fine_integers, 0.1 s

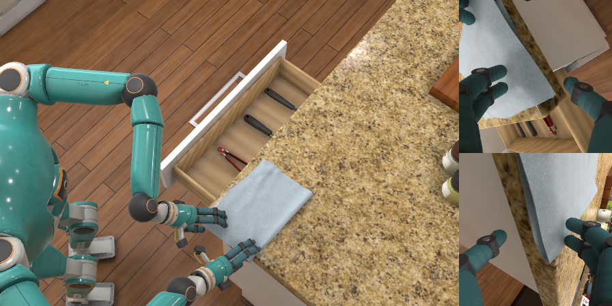R 638 -214 198, 69 45 -56, 47 31 83, 70, tips 0 -44 145, 12 43 147, -12 43 147. L 554 -124 208, 67 -1 -75, -75 -1 -67, 67, tips 0 43 145, 12 -41 146, -12 -42 147. Camera 581 -570 1591, 3 43 -90, 100 -8 -1
63806,-21394,19780,11639,21468,11339,6994,0,-4379,14538,1151,4329,14662,-1151,4320,14666,55394,-12365,20758,-18093,17920,-6958,6735,0,4293,14532,1151,-4138,14626,-1151,-4167,14658

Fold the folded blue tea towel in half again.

65040,-20476,19980,11659,21445,11314,6211,0,-3979,14538,1151,3829,14662,-1152,3820,14666,56942,-12095,20858,-18087,17921,-6970,6026,0,3793,14532,1151,-3638,14626,-1151,-3667,14658
